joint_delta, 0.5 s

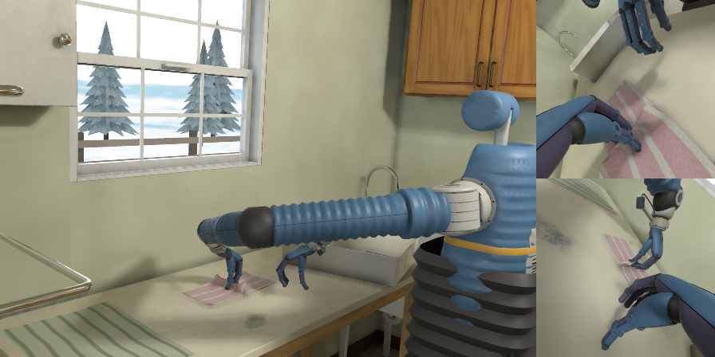R joints 72 12 -92 110 36 -80 75, 557 220 51, 0 0 -100, 90 44 0, 60, tips 15 4 143, 23 79 142, 6 79 142, -11 80 138. L joints 81 52 -98 82 122 -60 -73, 758 346 18, -1 3 -100, -1 100 3, 2, tips 14 -31 144, 18 -49 142, 5 -46 141, -11 -44 138. Torso joints 451. Camera -521 1585 703, 66 -73 -16, -73 -68 5

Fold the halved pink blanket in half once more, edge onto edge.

R500500500500500500500501t500500500i500500500m500500500r500500500 L502502502503499498503498t503465494i500518491m500508496r500502499
